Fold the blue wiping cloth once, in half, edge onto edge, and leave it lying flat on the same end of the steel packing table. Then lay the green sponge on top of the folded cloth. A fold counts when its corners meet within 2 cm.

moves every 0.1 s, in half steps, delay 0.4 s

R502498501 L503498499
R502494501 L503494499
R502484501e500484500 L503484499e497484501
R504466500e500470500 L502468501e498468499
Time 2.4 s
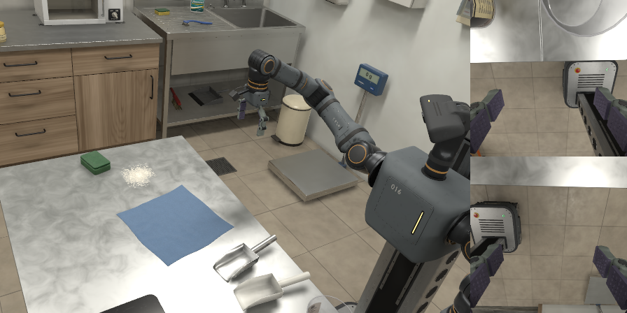C532 R537667559500600500448500585106e598647598 L633694375500600500448500585106e708615396

R504448500e500450500 L502450501e497450501
R504432500e508424497 L504434502e498438504
R503426499e510412494 L504428500e499434506
R503430499e506420496 L503430499e498434504
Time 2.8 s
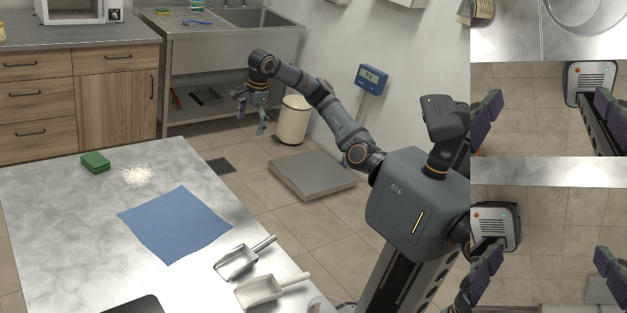C532 R537666559500600500448500585106e599646598 L633692374500600500448500585106e708615397

R503434499e504430497 L503434499e496436503
R502438501e500440500 L502438501e497438501
R502440501e500442500 L502440501e498440499
R502438501e500440500 L502440501e498440499
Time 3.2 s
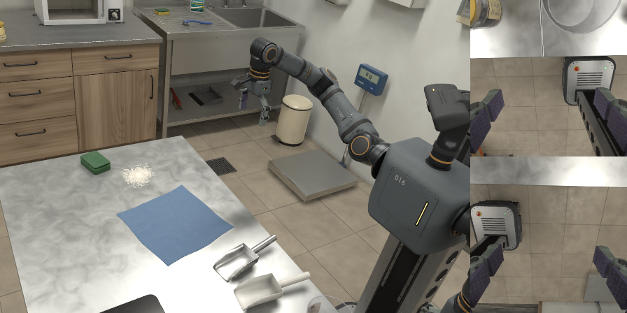C532 R537657559500600500448500585106e599636598 L633683375500600500448500585106e708606397

R504438500e500440500 L503440499e498440499
R504440500e497444501 L503442499e498442499
R504452500e489466504 L503452499e499446493
R502468501e489482504 L503468499e499462493
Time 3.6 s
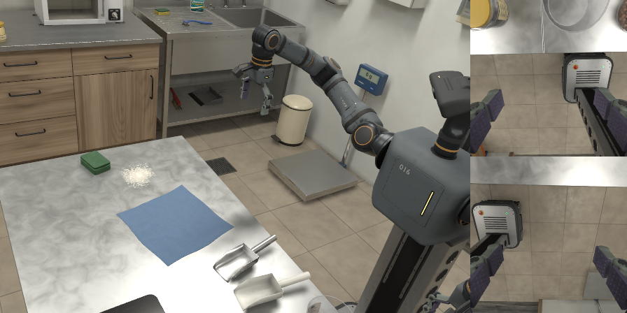C532 R537647559500600500448500585106e600626598 L633673375500600500448500585106e708597397

hold
hold
hold
R504496500 L504496502
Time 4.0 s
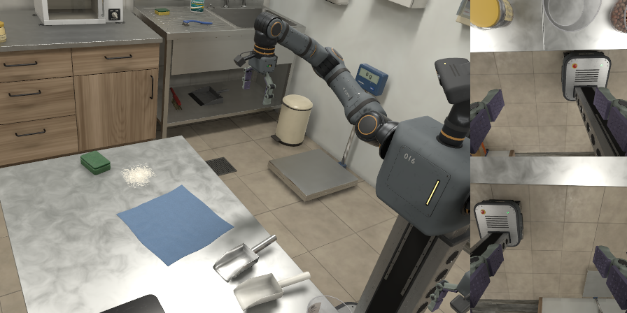C532 R538639559500600500448500585106e599617598 L633665374500600500448500585106e708588397

hold
hold
hold
R502498501
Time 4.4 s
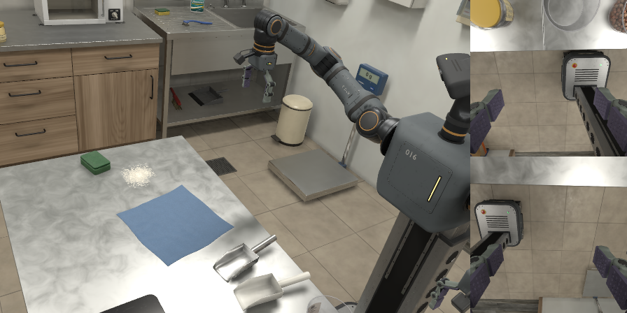C532 R537638559500600500448500585106e598617598 L632664374500600500448500585106e708585396

R495500502498504504500
R485504504495508506500
R468510506493514510500
R453516510489520512500
R436524512487526518500
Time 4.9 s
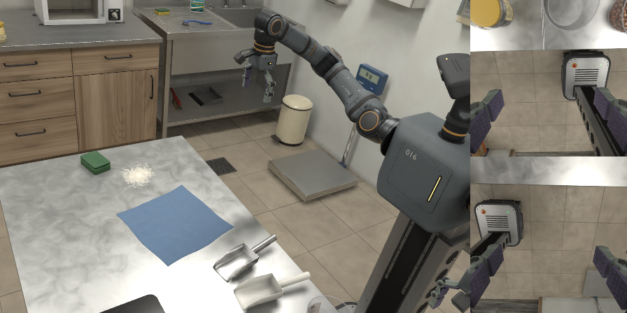C532 R537637559500600500448500585106e598617598 L633664375500600500448500585106e708585397

R420530511483532521500
R405538510478538522500
R393546508476544521500e454588481
R384556504473550522500e442598468
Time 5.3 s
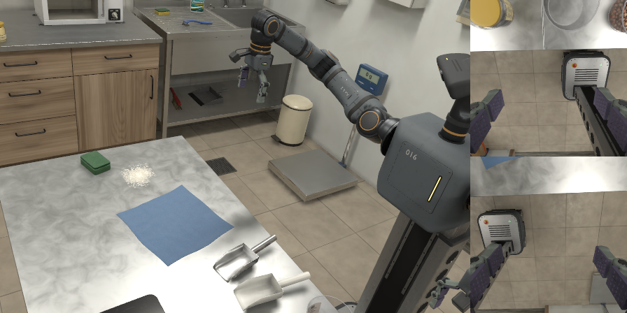C532 R532639560495600496455501589106e597620599 L633664375500600500448500585106e708585396

R375564495472556520500e438606458
R369576483472560520500e433608442
R366586468472562515500e431608425
R366596450474560512500e429608406
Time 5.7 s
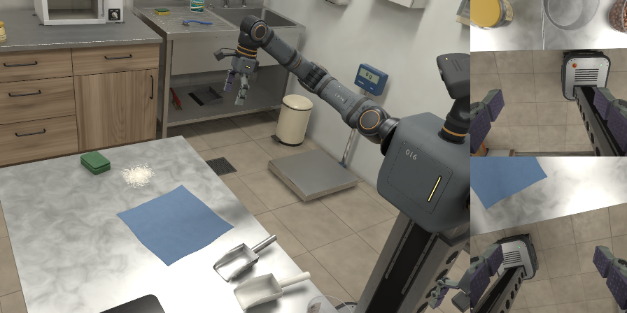C532 R517645562483598487473508596106e590632597 L633664375500600500448500585106e708585396

R371604431476558508500
R380612410480556503500
R394618386486550502500
R412618364492544498500
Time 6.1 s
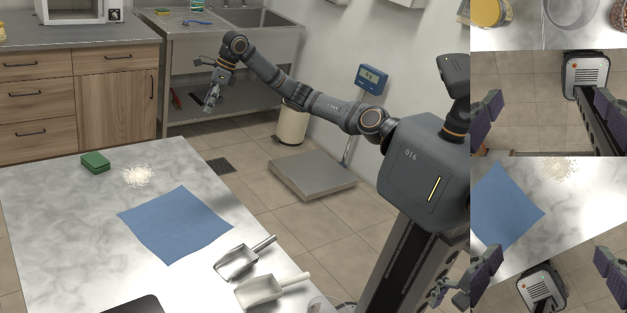C532 R500656560471594480498521598106e581648590 L632664375500600500448500585106e708585396

R431616344499536497500
R452608325504530496500
R469598312512522495500
R488582301517514497500
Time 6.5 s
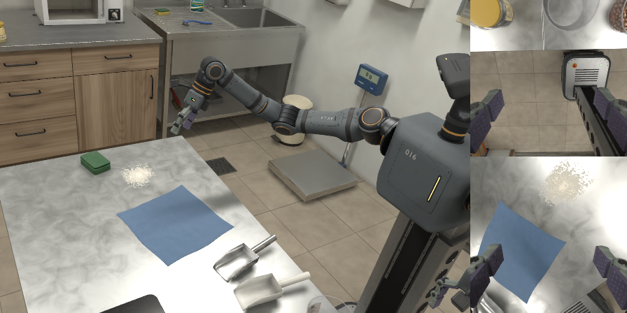C532 R478675546463590479529533590106e570662571 L632664375500600500448500585106e708585397

R504564298522506500500
R520546302526500502500
R531528310529496505500
R539514320530490506500
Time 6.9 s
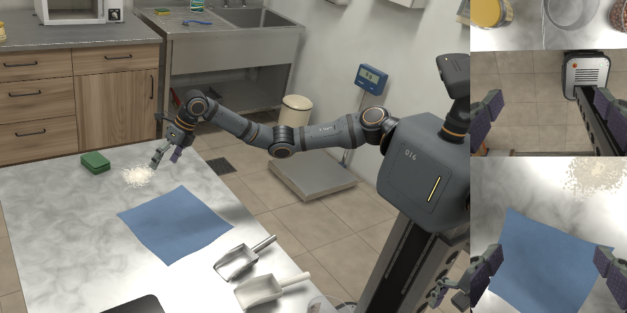C532 R470692521464592486544530584106e565671547 L632664375500600500448500585106e708585397

R545500335529486508500
R547490349529484510500
R548484370526484511500
R544480390523486512500
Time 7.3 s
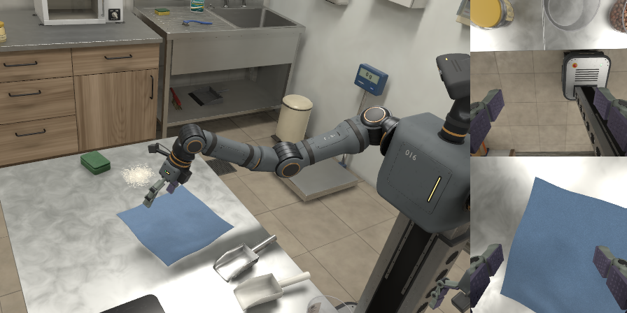C532 R472701491464593499545519587106e565671522 L632664374500600500448500585106e708585397

R538478412519486512500
R532480433515490510500
R523484454511492505500
R515490474507496504500
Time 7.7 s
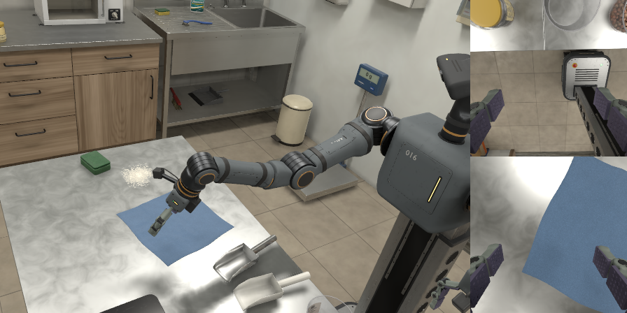C532 R479700467459591510537507592106e570667503 L633664374500600500448500585106e708585397

hold
hold
hold
hold
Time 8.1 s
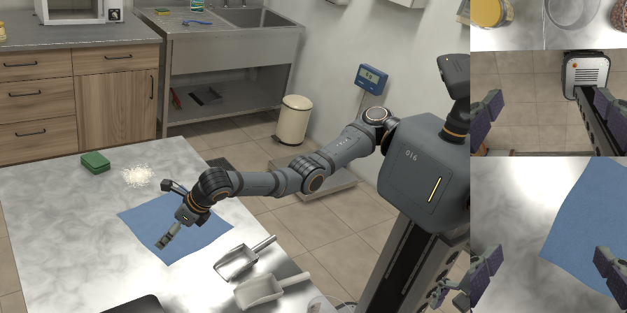C532 R483697456454587515532501595106e575665494 L633664374500600500448500585106e708585396

hold
hold
R502498505
R504496506
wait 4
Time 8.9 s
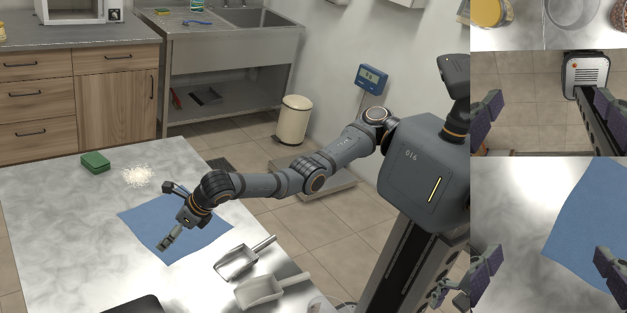C532 R484697455453587516532500595106e575664493 L633664374500600500448500585106e708585396

R503514504500500500479
R503528504500500500460
R503542504500500500460
R502546505500500500460
R500548504497500501460
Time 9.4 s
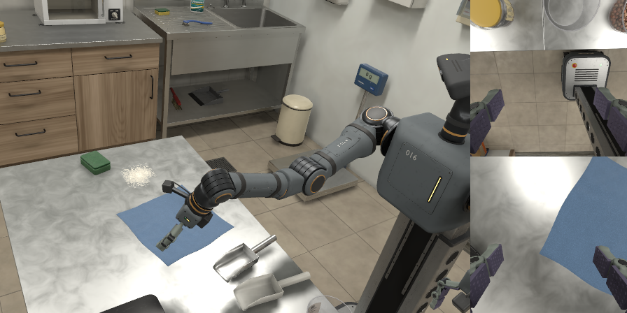C532 R484697456453587516532500595106e575664493 L633664374500600500448500585106e708585396

R502548505497500501460
R503548504497498501460
R503546504500498500469
R503532504
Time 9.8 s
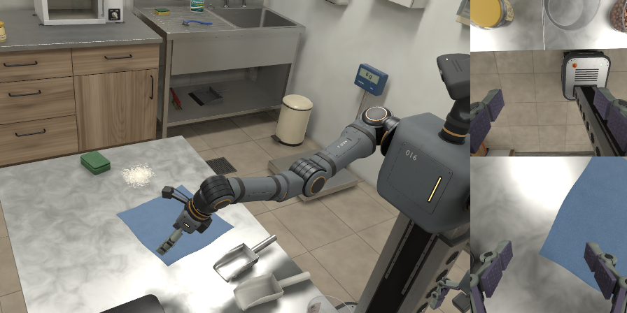C532 R484701456454587516532499595089e576666494 L633664374500600500448500585106e708585396

R503520504500500500500
hold
hold
hold
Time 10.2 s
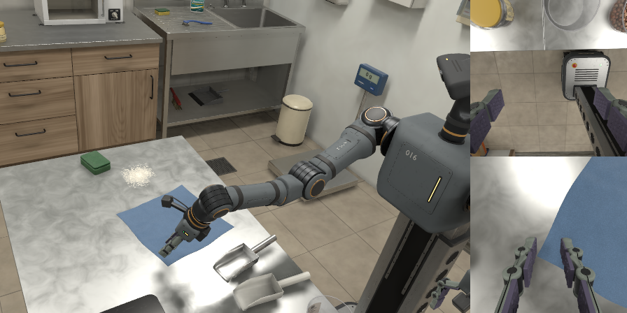C532 R484709456453587515531500595031e577669494 L633664374500600500448500585106e708585396

hold
R501500503
R501504503498502499500
R500508504499504497500
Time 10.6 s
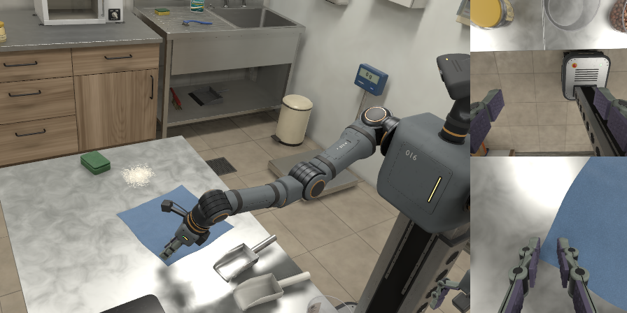C532 R484712456453587515531500595022e577670495 L633664374500600500448500585106e708585396

R500512504
R499512506499504497500
R500514504499504497500
R500512504
R502512505499502497500
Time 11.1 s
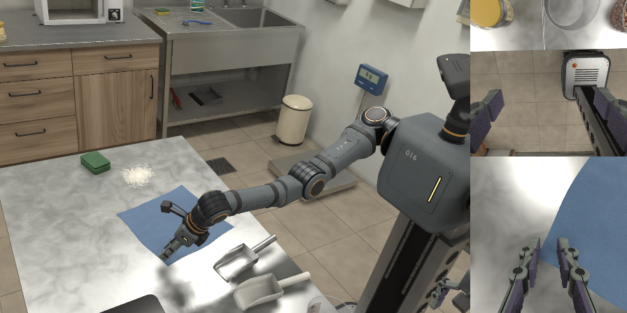C532 R484713456454587515532500595022e577669495 L633664374500600500448500585106e708585396

R502512505499502497500
R502512505
R503512504
R503512504
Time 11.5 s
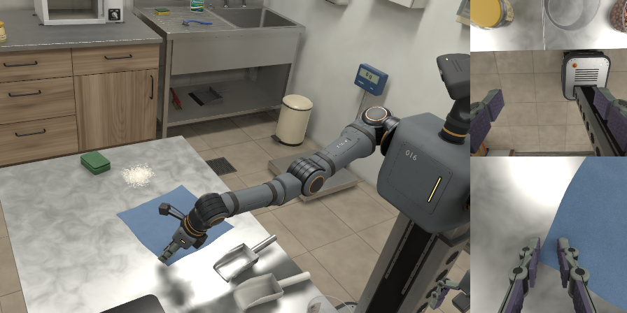C532 R483716456456588516534500594022e575666494 L633664374500600500448500585106e708585396

R503498504
hold
hold
hold
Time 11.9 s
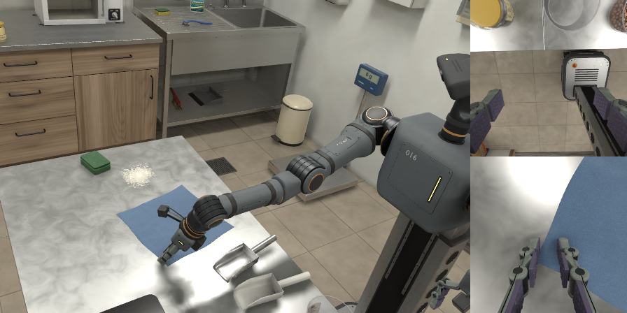C532 R483718456457589516535500594022e574664494 L633664374500600500448500585106e708585396

R504498504
hold
hold
R503500504
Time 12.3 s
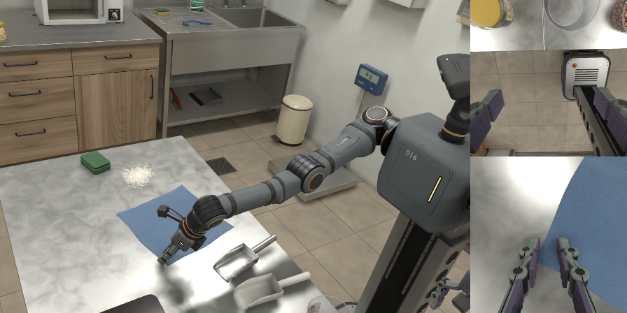C532 R483718456457589516535500594022e574663494 L633664374500600500448500585106e708585396

R503504504500500500492
R504506506
R506506510500500500490
R506504514500500500491
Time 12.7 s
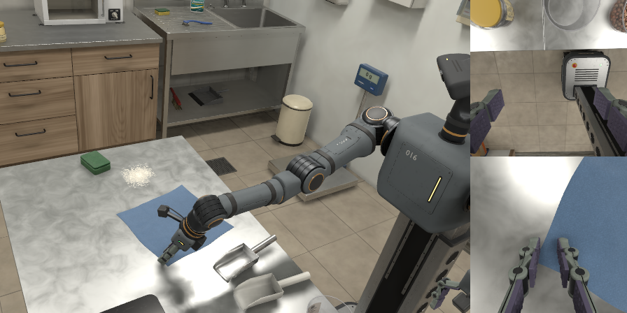C532 R483718456457589516535500594022e574664494 L633664374500600500448500585106e708585396

R507504517500500500494
R507504517
R507504517
hold
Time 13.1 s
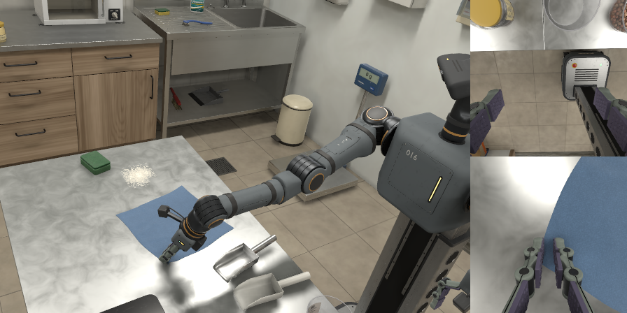C532 R483718456456588516535500594010e574664494 L633664374500600500448500585106e708585396

hold
hold
R504502506
hold
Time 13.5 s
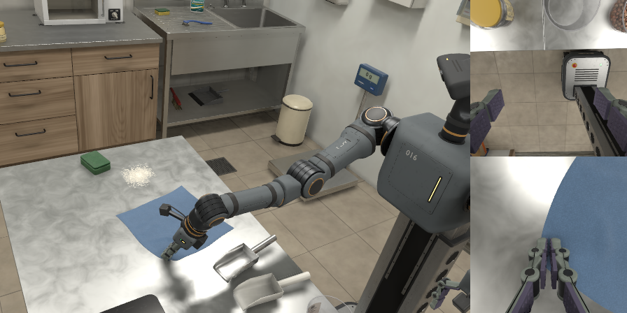C532 R484718458456588516535500594002e576669495 L633664374500600500448500585106e708585396

hold
hold
R497484514
R495464524498500499500
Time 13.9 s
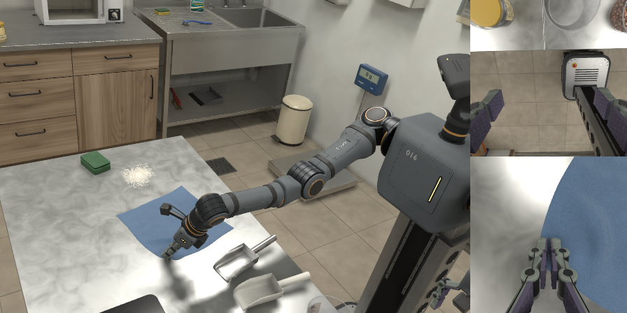C532 R484718459456588516535500594002e576670496 L633664374500600500448500585106e708585396

R491440540493504501500
R494422553486508502500
R502418566476514503500
R512420573466518505500
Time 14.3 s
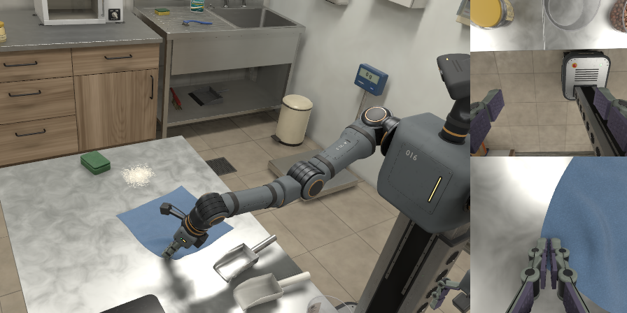C532 R484717459456588517535500594002e576670496 L633664374500600500448500585106e708585396

R523428579462522505500
R533436582459524506500
R544446585459524506500
R553458585458524503500
